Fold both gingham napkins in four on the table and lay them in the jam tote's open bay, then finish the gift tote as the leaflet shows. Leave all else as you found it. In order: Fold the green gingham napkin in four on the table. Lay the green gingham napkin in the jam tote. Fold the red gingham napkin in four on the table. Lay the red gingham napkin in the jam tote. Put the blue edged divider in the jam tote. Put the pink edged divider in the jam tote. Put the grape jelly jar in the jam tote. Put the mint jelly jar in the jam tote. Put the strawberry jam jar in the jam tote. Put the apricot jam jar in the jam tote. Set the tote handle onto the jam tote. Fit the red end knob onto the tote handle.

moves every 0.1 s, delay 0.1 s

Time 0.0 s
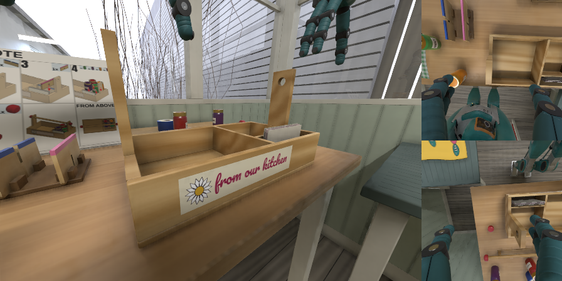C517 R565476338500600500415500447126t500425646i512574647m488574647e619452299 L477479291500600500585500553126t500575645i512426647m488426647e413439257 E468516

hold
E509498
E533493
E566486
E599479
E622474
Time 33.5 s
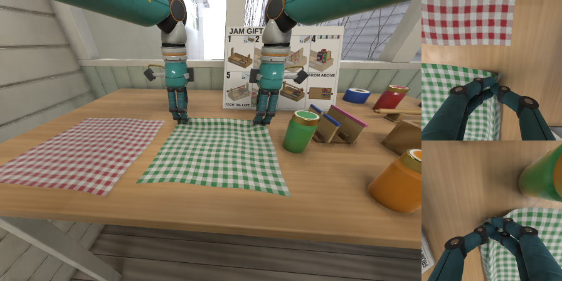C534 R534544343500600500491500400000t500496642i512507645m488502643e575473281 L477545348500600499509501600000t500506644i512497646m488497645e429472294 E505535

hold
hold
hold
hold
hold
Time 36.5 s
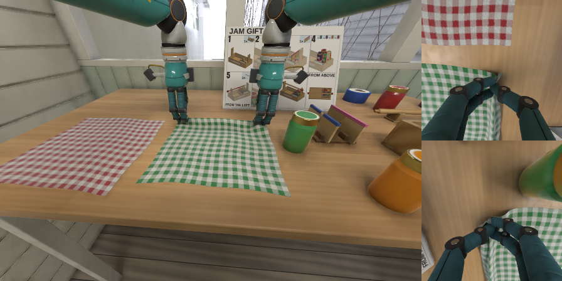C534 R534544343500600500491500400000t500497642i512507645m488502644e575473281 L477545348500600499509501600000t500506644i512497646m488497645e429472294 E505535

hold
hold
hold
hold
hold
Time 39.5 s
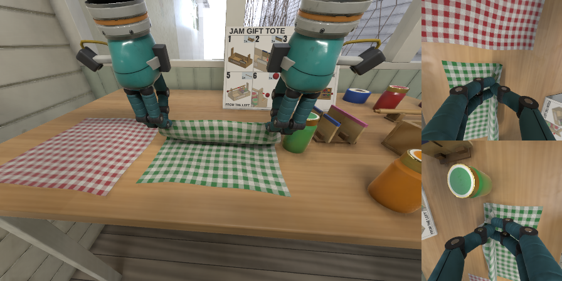C534 R530531311502596529491529405000t500497642i512507645m488502644e599463272 L474531315503596529509471595000t500506644i512497646m488497645e401461285 E505535

R498510482505500499500 L498510482505500500500e497504498
R498512483505500499500 L498511483505500500500e498505499
R498513483504500499500 L498512484504500500500e499508500
R498513485503500500500 L499514486504500500500e499511500
R499511488503500500500 L499512489504500499500e500510500
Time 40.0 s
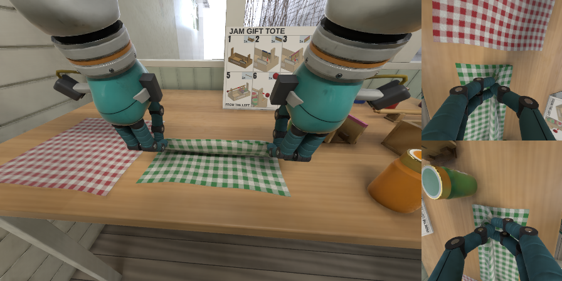C534 R529537301504593538492538408000t500497642i512507645m488502644e600467271 L473538306503592538508462592000t500506644i512497646m488497645e399464285 E505535

R500509491503500500500t500523484 L499509491e500508499
R499508493502500500500 L499508492501500500500
L500503496
L500502499
hold
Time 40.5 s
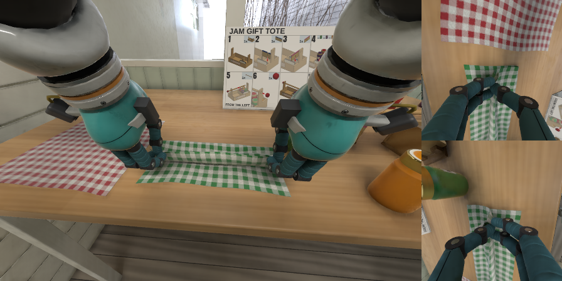C534 R529541298504591541492541409000t500497642i512507645m488502644e600471271 L473541302503591541508459591000t500506644i512497646m488497645e399468284 E505535

hold
hold
hold
hold
hold
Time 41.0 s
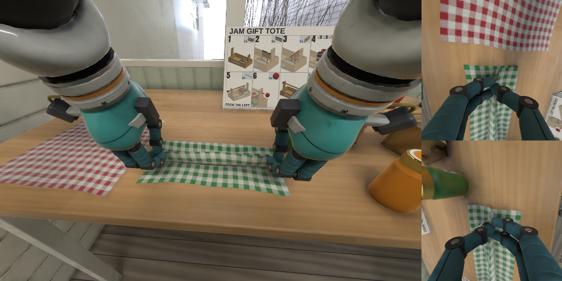C534 R529541298504591541492541409000t500497642i512507645m488502644e600471271 L473542302503591541508459591000t500506644i512497646m488497645e399468284 E505535

hold
hold
hold
hold
hold
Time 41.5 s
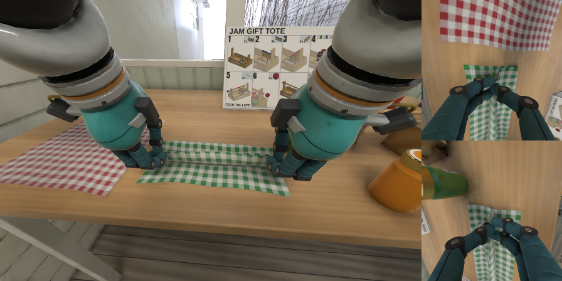C534 R529541298504591541492541409000t500497642i512507645m488502644e600471271 L473541302503591541508459591000t500506644i512497646m488497645e399468284 E505535

hold
hold
hold
hold
hold
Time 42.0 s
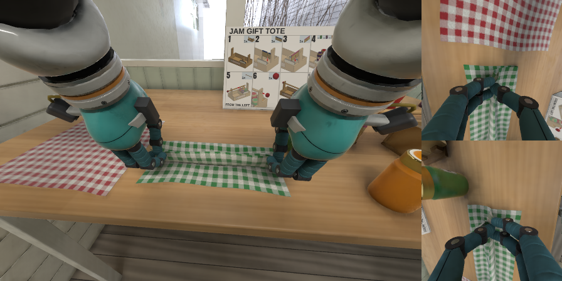C534 R529541298504591541492541409000t500497642i512507645m488502644e600471271 L473541302503591541508459591000t500506644i512497646m488497645e399468284 E505535

hold
hold
hold
hold
hold
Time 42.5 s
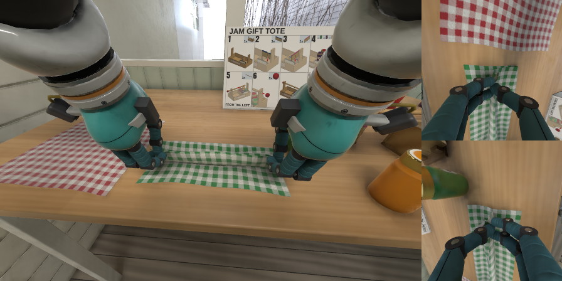C534 R529541298504591541492541409000t500497642i512507645m488502644e600471271 L473541302503591541508459591000t500506644i512497646m488497645e399468284 E505535

hold
hold
hold
L500500500501500500500
hold
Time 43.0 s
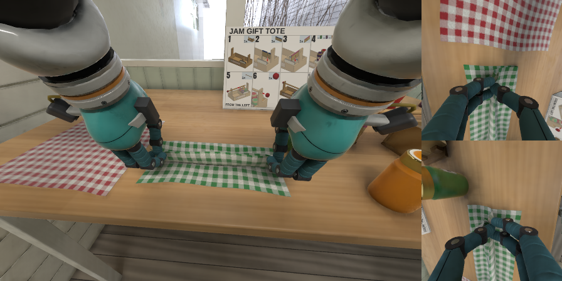C534 R529541298504591541492541409000t500497642i512507645m488502644e600471271 L473541303503591541508458591000t500506644i512497646m488497645e399468284 E505535

hold
hold
hold
hold
hold
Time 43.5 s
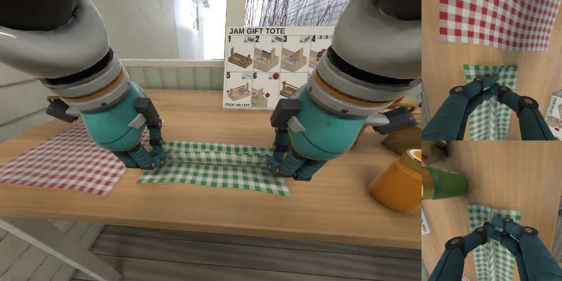C534 R529541298504591541492541409000t500497642i512507645m488502644e600471271 L473542302503591542508458590000t500506644i512497646m488497645e399468284 E505535

hold
hold
hold
hold
hold
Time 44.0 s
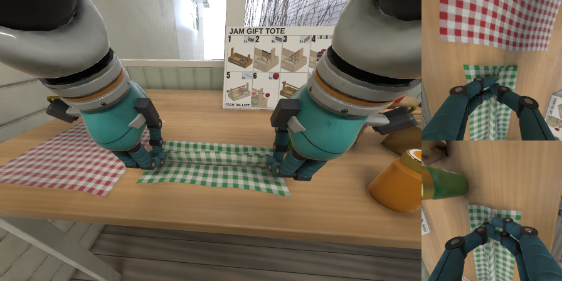C534 R529541298504591541492541409000t500497642i512507645m488502644e600471271 L473542302503591542508458590000t500506644i512497646m488497645e399468284 E505535

hold
R501501499
R501503497 L499502498
R501505496i500477488m500483490 L499504497499500500500
R501506495 L499505497
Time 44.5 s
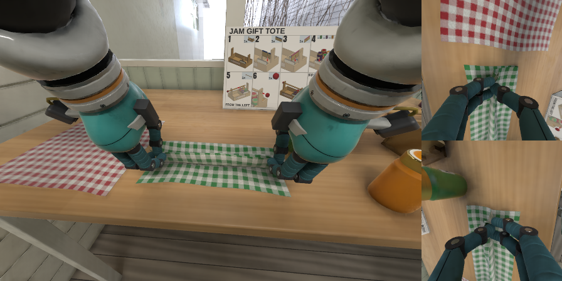C534 R529542297504591541492541409000t500497642i512507645m488502644e600472271 L473542302503591542508458590000t500506644i512497646m488497645e399469284 E505535

R502506495e500501500 L499505497
R502506494 L499505496
R502505495 L499505497
L499503498
R501501499499500499500
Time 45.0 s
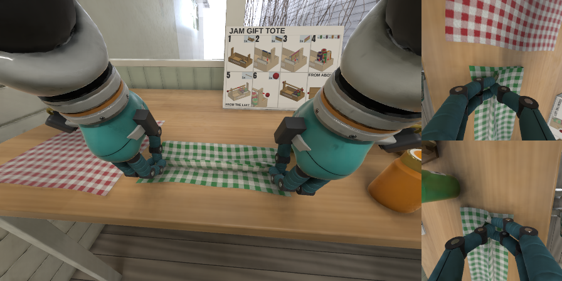C534 R530544294503591541492541409000t500497642i512507645m488501644e600473271 L473544300504591541508459591000t500506644i512497646m488497645e399471284 E505535

hold
hold
hold
L499500501500499500500
hold
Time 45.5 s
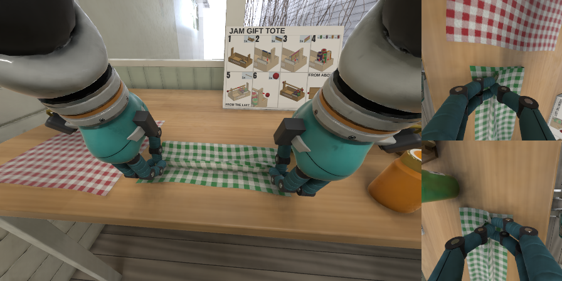C534 R530545294504591541492541409000t500497642i512507645m488501644e600473271 L473545300504591541508459591000t500506644i512497646m488497645e399471284 E505535

Rt500523485
Rt500515490i500484492m500491494 Lt500480487i500514491m500514492
Rt500497499i500500498m500506500 Lt500499497i500497498m500497499
Rt500482503i500513501m500519502 Lt500515501i500483501m500484501
Rt500479504i500515502m500521503 Lt500518502i500481502m500482502
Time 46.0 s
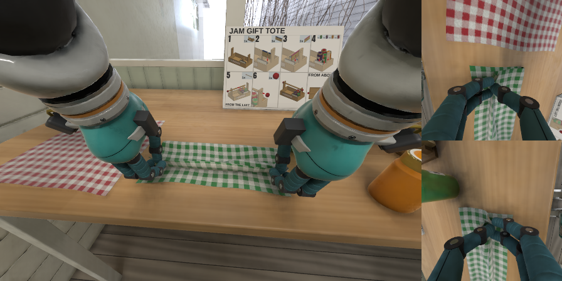C534 R530545294504591541492541409000t500496641i512509645m488504643e600473271 L473545300504591541508459591000t500507643i512495645m488494645e399471284 E505535

Ri500513502m500519503 Lt500517503i500484502m500484502
Rt500493501i500506501m500508501 Lt500507501i500493501m500493501
Rm500502500 Lt500501500i500498500m500498500
Rm500499500
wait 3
R499501500498500501500 L501501500498500500500
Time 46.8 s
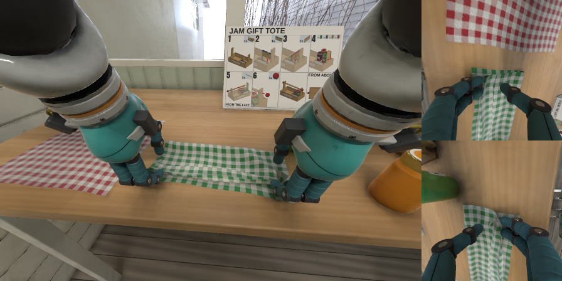C534 R530545294504591541492541409029t500476645i512522647m488522647e600473271 L472545300503591541508459591028t500523646i512478647m488478647e399471284 E505535

R499502500496500501500 L501501500496500500500
R500502501494500500500 L502502500494500501500
R499502501493500501500 L502502500492500501500
R498502501491500501500 L503502500490500501500
R498502500490500501500 L504503500489500501500
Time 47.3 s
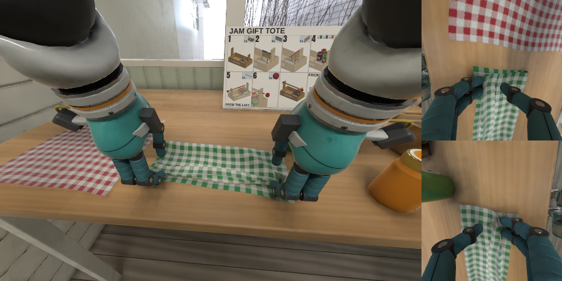C534 R529546294503594533492533406029t500476645i512522647m488522647e600473271 L473545300502594533508467594028t500523646i512478647m488478647e400470285 E505535

R498502500489500501500 L504503500489501500500
R498503500489500501500 L503503501489501500500e505496502
R498502500489500502500 L502502501489500501500
R498501500489500502500 L502501500489500501500
R499502500490500501500 L502501500489500501500
